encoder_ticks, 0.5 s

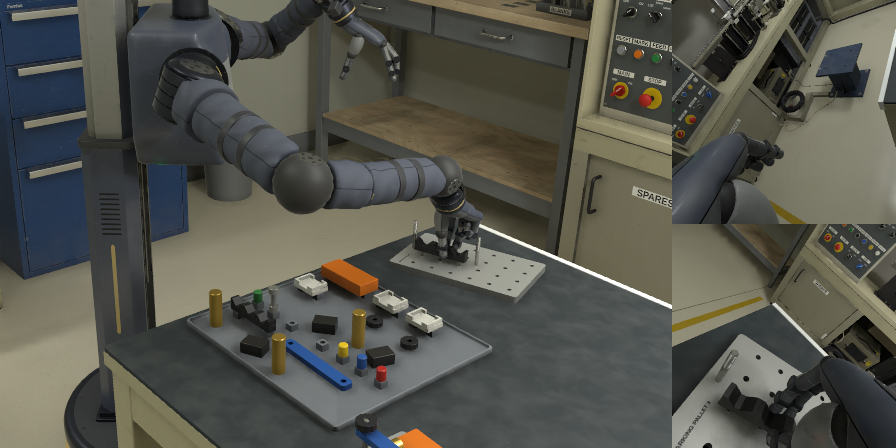R joints 72 53 -85 93 95 -46 -21, 558 -188 40, -4 5 -100, 57 82 2, 10, tips 15 33 124, 24 58 126, 6 59 125, -10 43 56, -22 42 51. L joints 49 68 -19 135 71 -101 50, 423 293 256, 0 0 -100, -100 0 0, 96, tips 15 12 123, 21 -106 124, 4 -106 125, -12 -107 122, -28 -104 102. Torso joints 561. Base. Camera 275 -1794 802, 4 91 -41, 100 -3 3
2862,2651,1081,3110,3125,1530,1805,10,15,33,124,24,58,126,6,59,125,-10,43,56,-22,42,51,2606,2822,1832,3589,2851,898,2612,96,15,12,123,21,-106,124,4,-106,125,-12,-107,122,-28,-104,102,561,0,0,2048

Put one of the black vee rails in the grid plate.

2848,2646,1079,3100,3121,1543,1796,0,18,57,115,21,44,121,5,49,120,-11,43,56,-21,41,52,2605,2822,1832,3589,2851,898,2612,96,15,12,123,21,-106,124,4,-106,125,-12,-107,122,-28,-104,102,561,0,0,2048
